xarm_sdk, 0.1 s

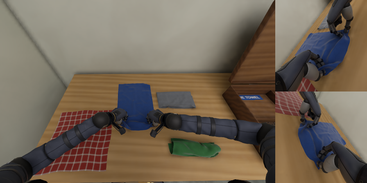R 423 -87 15, 2 0 -100, 81 59 2, 9, tips 16 36 123, 24 60 125, 7 61 125, -10 40 62, -21 39 55. L 434 93 16, 2 0 -100, -85 53 -2, 11, tips 15 -35 124, 24 -61 125, 6 -62 125, -10 -41 62, -21 -39 56. Base. Head 0 50. Camera 127 0 671, 64 0 -77, 0 -100 0
right.set_servo_cartesian([422.6, -87.5, 15.1, 179.0, 0.7, 125.9])
right.set_gripper_position(84)
right.move_thumb(15.5, 36.1, 123.4)
right.move_index(23.6, 59.8, 125.3)
right.move_middle(6.5, 61.4, 125.4)
right.move_ring(-10.1, 40.2, 62.4)
right.move_little(-21.4, 39.1, 55.3)
left.set_servo_cartesian([433.7, 93.4, 15.6, -178.8, 0.6, -122.2])
left.set_gripper_position(98)
left.move_thumb(15.1, -35.4, 123.8)
left.move_index(23.5, -61.2, 125.2)
left.move_middle(6.2, -61.8, 125.2)
left.move_ring(-9.8, -40.6, 61.9)
left.move_little(-21.2, -39.1, 56.3)
base.move(0.0, 0.0, 0.0)
head.move(0.0, 50.0)

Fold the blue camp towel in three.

right.set_servo_cartesian([421.0, -88.9, 13.7, 179.2, 0.7, 125.9])
right.set_gripper_position(219)
right.move_thumb(14.5, 25.3, 124.3)
right.move_index(23.6, 65.9, 125.0)
right.move_middle(6.5, 64.5, 125.5)
right.move_ring(-10.3, 40.6, 64.7)
right.move_little(-21.4, 39.1, 57.4)
left.set_servo_cartesian([432.0, 95.0, 14.2, -179.0, 0.7, -122.2])
left.set_gripper_position(209)
left.move_thumb(15.1, -25.6, 124.3)
left.move_index(23.3, -65.3, 125.7)
left.move_middle(6.2, -64.6, 125.5)
left.move_ring(-9.8, -40.7, 63.7)
left.move_little(-20.9, -39.5, 58.4)
head.move(0.0, 50.1)
